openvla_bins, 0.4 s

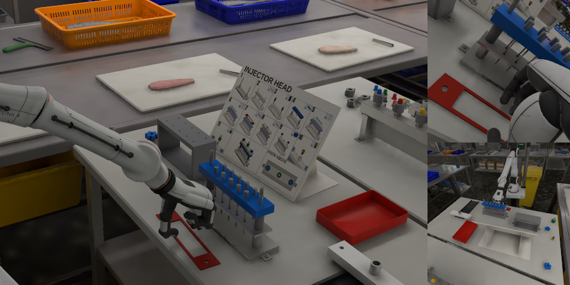R -68 232 1591, -4 89 46, 86 -20 46, 31, tips 23 30 158, 23 103 159, 9 62 105, -14 57 94, -30 55 85. Base. Camera 1811, 4 -89 -46

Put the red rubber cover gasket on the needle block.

128 137 132 128 131 130 57 128 128 128 128 128 128 128 128 128 128 128 128 128 128 128 128 128 128
